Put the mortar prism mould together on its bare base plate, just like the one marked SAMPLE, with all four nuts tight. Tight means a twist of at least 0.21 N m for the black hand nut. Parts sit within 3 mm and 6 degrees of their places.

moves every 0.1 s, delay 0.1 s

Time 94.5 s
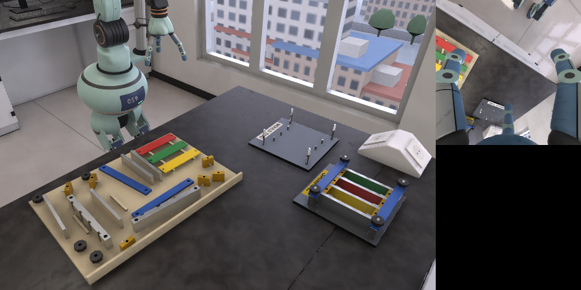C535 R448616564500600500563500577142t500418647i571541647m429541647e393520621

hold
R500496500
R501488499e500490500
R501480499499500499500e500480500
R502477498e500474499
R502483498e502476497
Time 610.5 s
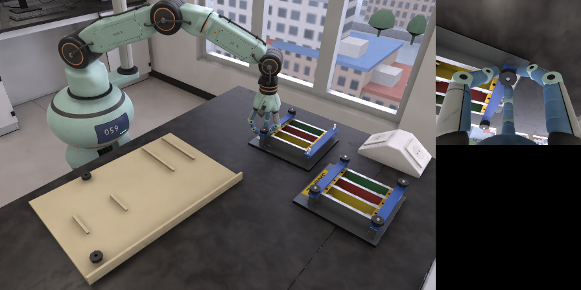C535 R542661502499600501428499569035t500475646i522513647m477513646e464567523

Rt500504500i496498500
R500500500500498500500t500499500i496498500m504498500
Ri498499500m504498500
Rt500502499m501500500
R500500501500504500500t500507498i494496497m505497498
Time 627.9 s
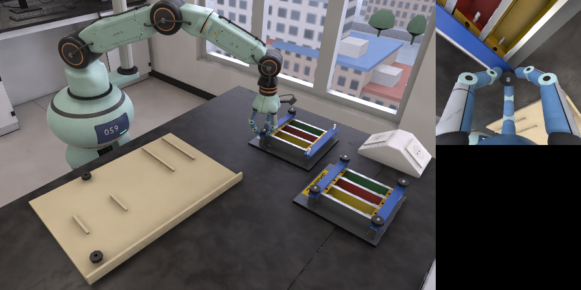C535 R542661502500600500445500417025t500480647i518511647m483511646e464568523

R500500501500555500500
R500500501500555500500
R500500500500552500500t500509496i489493495m508492496
R500500500500532500500t500503499i496498499m503497499
Rt500499500i501501500m499501500
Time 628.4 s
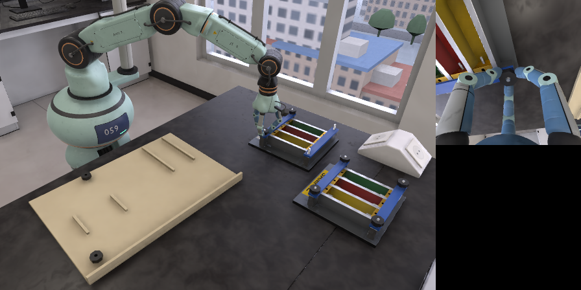C535 R542662502500600500400500500025t500479647i518511647m483511646e464567523

Rt500497500i503502500m497502500
Rt500495500i504502500m496502500
Rt500493499i506503499m493503500
Rt500495499i504502499m495502500
Rt500498500i502501500m497501500
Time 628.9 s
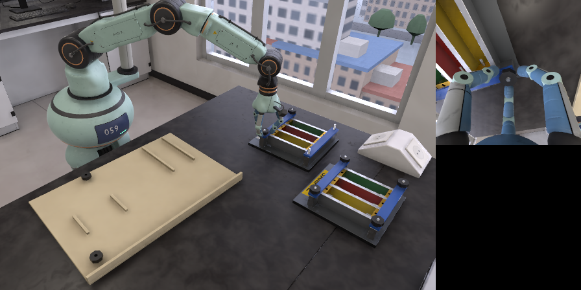C535 R542662502500600500400500503038t500472647i523514647m478514647e464567523

hold
Rt500501500
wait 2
R500500500500477500500
R500500500500454500500
R500500500500447500500
R500500500500445500500
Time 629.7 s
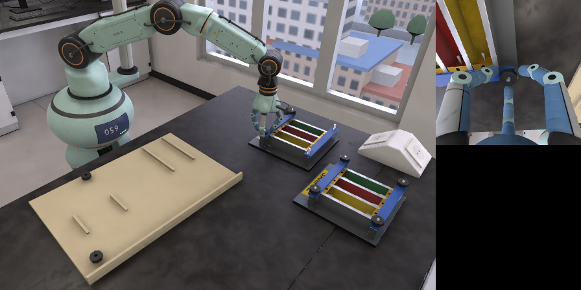C535 R542661502500600500405500470040t500472647i524514647m476514647e464568523

R500500500500445500500
R500500500500446500500
R500500500500446500500
R500500500500446500500
R500500500500445500500
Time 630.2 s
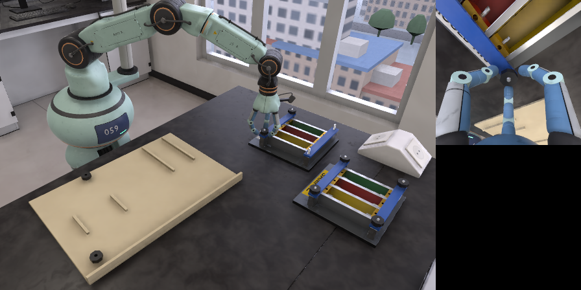C535 R542661502500600500478500402040t500472647i524514647m476514647e464568523

R500500500500444500500
R500500500500445500500
R500500500500446500500
R500500500500446500500
R500500500500446500500
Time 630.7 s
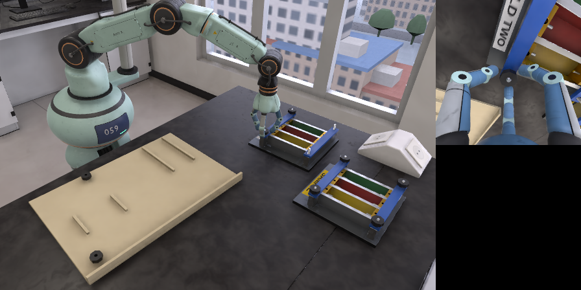C535 R542661502500600500573500432040t500472647i524514647m476514647e464568523

R500500500500445500500
R500500500500444500500
R500500500500445500500
R500500500500445500500
R500500500499445500500
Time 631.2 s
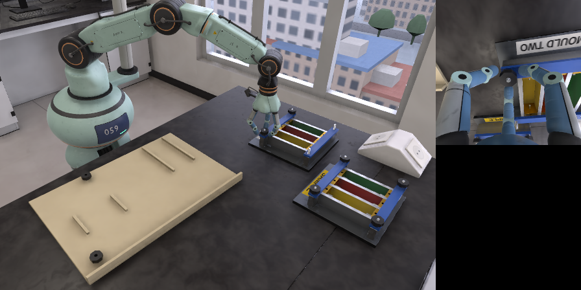C535 R542661502500600501596500529040t500472647i524514647m476514647e464568523

R500500500499445500500
R500500501500445500500
R500500500500446500500
R500500500500445500500
R500500500500445500500
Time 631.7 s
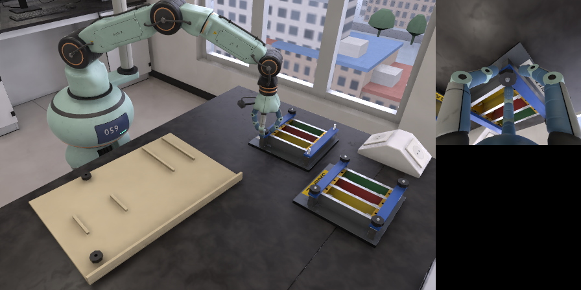C535 R542661502500600500523500597040t500472647i524514647m476514647e464568523

R500500500500445500500
R500500500500445500500t500505500i495497500m504497500
R499500500500445500500
R499500500500449500500t500505500i495497500m504497500
R500500500500468500500t500505500i495497500m504497500
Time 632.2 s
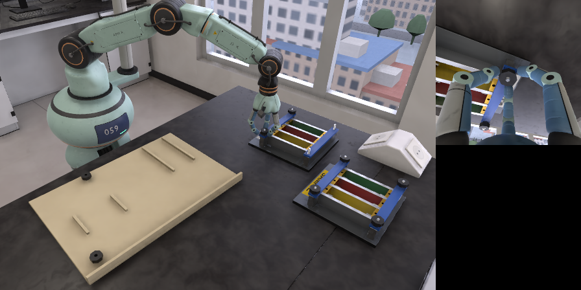C535 R542661503499600500428499569033t500476647i521512647m478513647e464568523

Rt500500499i495497500m504497500
Ri497498500m504497500
R500500501500500500500t500507497i493496496m506497497
Rt500517494i483490490m516491491
Rt500525489i473485481m525486483
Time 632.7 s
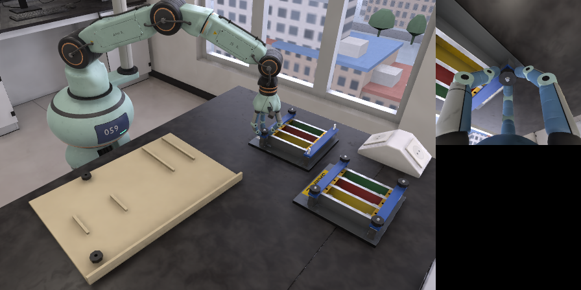C535 R542661502499600500411499546028t500476646i518510648m482510647e464568523

R500500500500504500500t500525487i471483479m527485481
R500500501500523500500t500524488i471483480m527484481
R500500501500544500500t500523488
R500500501500553500500i470485480
R500499501500555500500
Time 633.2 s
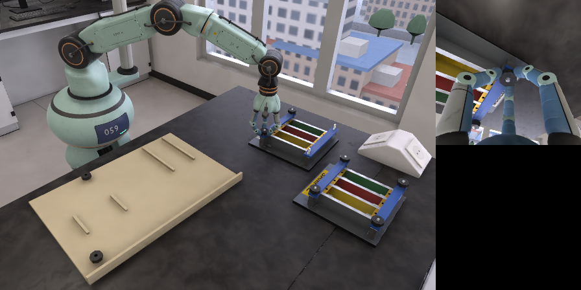C535 R542662502499600500432499573024t500479646i518508646m484511646e464568523

R500499500500555500500
R500500500500555500500
R500500500500554500500i470486480m525482482
R500499500500555500500
R499499500500555500500
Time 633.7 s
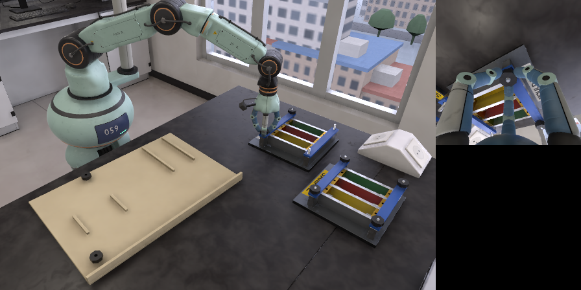C535 R542662502500600500528500596024t500479646i517509646m483511646e464568523

R499500500500555500500
R500499500501555500500
R500499500501554500500
R499499500500554500500
R499499500500555500500
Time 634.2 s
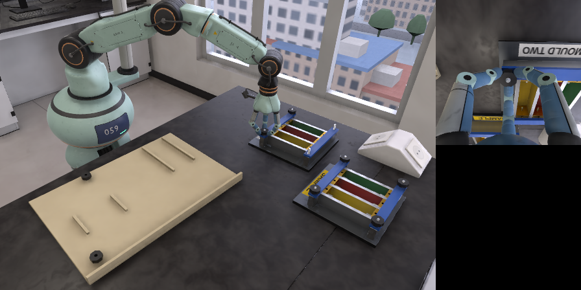C535 R542662502499600500597501525024t500480646i517510646m483510646e464568523

R499499500500555500500
R499499500500554500500
R499499500500555500500
R499499500500554500500t500522489i470486480m526481481
R499499500500548500500
